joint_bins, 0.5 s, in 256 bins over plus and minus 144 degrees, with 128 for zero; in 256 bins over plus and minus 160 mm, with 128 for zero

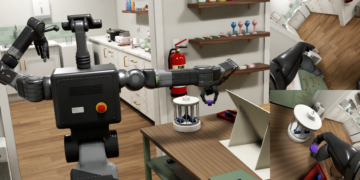R joints -17 88 15 49 126 -95 -102, 281 -667 1020, 1 1 -100, 49 87 1, 27, tips 15 27 124, 24 69 125, 6 70 125, -10 41 57, -21 41 52. L joints 95 39 -45 100 68 -115 46, 468 217 1311, 0 0 -100, -100 0 0, 96, tips 15 12 123, 21 -106 124, 4 -106 125, -13 -107 122, -28 -104 102. Torso joints 365. Base. Camera -1632 -52 1625, 96 -10 -25, -12 -99 -7

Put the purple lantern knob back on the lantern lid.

130 139 124 130 134 114 116 34 129 134 125 128 126 127 128 126 127 128 129 127 128 128 128 128 128 128 128 128 128 128 255 128 128 128 128 128 128 128 128 128 128 128 128 128 128 128 128 128 128 128
